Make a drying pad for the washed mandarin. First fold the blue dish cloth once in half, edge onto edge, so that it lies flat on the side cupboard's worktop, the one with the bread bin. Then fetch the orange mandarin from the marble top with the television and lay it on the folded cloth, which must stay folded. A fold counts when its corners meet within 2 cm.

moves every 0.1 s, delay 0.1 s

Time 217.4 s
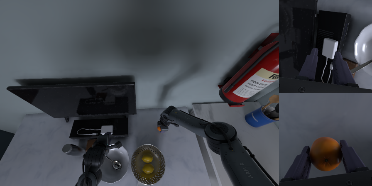C556 R546732320500600505500505400058e578613274 L455682291500582557500557418032e407649187 E500556

R500451493513500500500
R500453485513500500500
R501457477513499500500
R502460472514499500500
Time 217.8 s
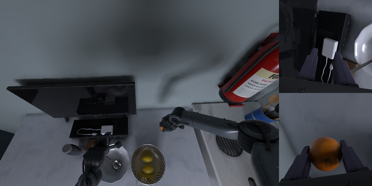C556 R547710316501597525500525403058e600602272 L455682291500582557500557418032e407649187 E500556

R502463468514500500500e532485484
R502464466513500500500e526487485
R502465465513500500500e524491484
R502467467512500500500e520494485
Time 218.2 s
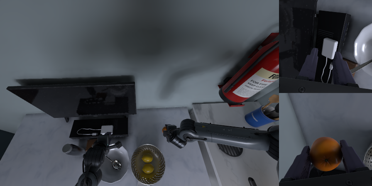C556 R548693302500589545500545411058e615595265 L455682291500582557500557418032e407649187 E500556

R502472472511500500500e515495488
R501481481508500500500
R501492491
hold
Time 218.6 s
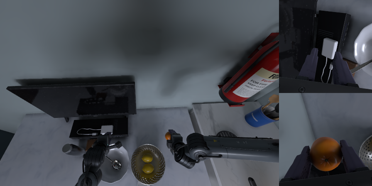C556 R549682292500582557499557418058e622592259 L455682291500582557500557418032e407649187 E500556

hold
R500501500500500500504
hold
hold
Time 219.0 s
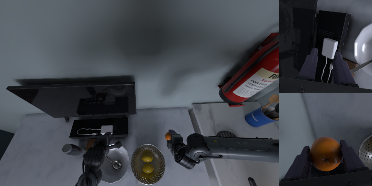C556 R549682292500582557499557418058e622592259 L455682291500582557500557418032e407649187 E500556

B499501500
B497503502
B494506504
B491510506
B488514509
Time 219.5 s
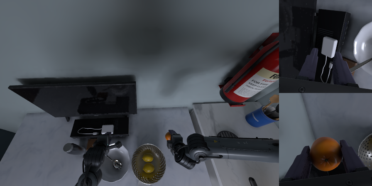C556 R549682292500582557500557418058e622592259 L455682291500582557500557418032e407649187 E500556

B485517511
B481520512
B478523514
R499500499 B476525517
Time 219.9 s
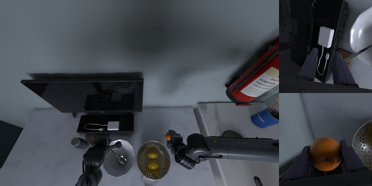C556 R549682292500582557500557418058e622592259 L455682291500582557500557418032e407649187 E500556

B473528519
B470531520
B468534521
B466537523
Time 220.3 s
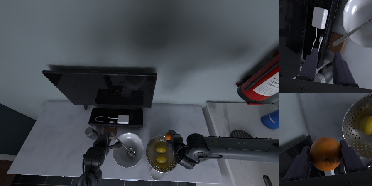C556 R549682292500582557499557418058e619592258 L455682291500582557500557418032e405649184 E500556

B463539525
B461541527
B459543528
B457545529
